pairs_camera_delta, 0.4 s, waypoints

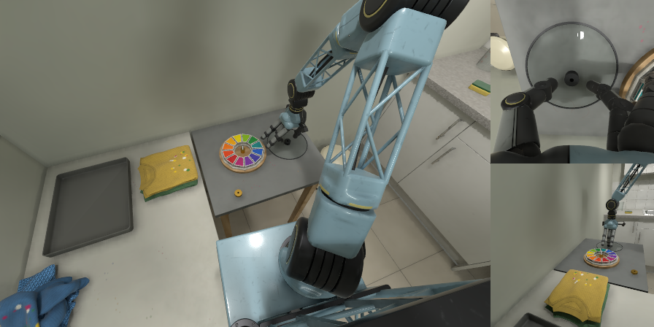R 215 -132 1026, 0 56 83, -94 28 -19, 53, tips 0 -39 176, 30 124 157, 0 37 178, -30 124 157. Camera 825, 0 -56 -83

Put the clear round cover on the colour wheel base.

position x=+1 y=+13 z=+20 rotation rx=+0.0 ry=+0.3 rz=+0.4 grip=-1 thumb thumb_x=+0 thumb_y=+0 thumb_z=+0 index index_x=+0 index_y=+0 index_z=+0 middle middle_x=+0 middle_y=+0 middle_z=+0 ring ring_x=+0 ring_y=-1 ring_z=+0
